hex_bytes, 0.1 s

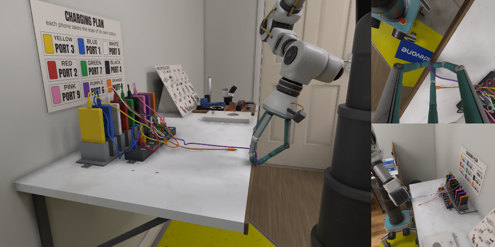R 191 274 645, -33 94 11, -89 -35 28, 4, tips 0 -16 199, 5 2 199, -4 2 199. Base. Camera 286, 0 25 97, 100 2 0

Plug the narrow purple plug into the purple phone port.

8028337A7800800800FFF8008008007F47FB7FF80F7FB7F9800800800
